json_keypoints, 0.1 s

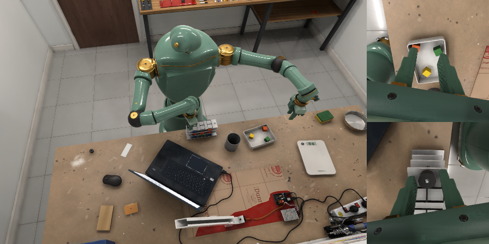R 420 -68 882, 0 0 -100, -99 -16 0, 34. L 553 484 980, 0 0 -100, 95 -30 0, 31. Base. Camera 1082 -277 2036, -51 13 -85, 25 97 0
{"right": {"points": [419.2, -67.1, 1002.4, 446.3, -63.4, 882.5, 393.2, -72.0, 882.3]}, "left": {"points": [552.9, 483.6, 1100.4, 577.0, 476.0, 980.3, 528.5, 491.1, 980.4]}, "base": [0.0, 0.0, 0.000]}

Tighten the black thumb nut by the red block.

{"right": {"points": [418.9, -67.5, 1003.0, 440.8, -51.6, 883.1, 398.1, -84.2, 883.0]}, "left": {"points": [553.0, 483.6, 1100.2, 577.1, 476.0, 980.2, 528.6, 491.1, 980.2]}}
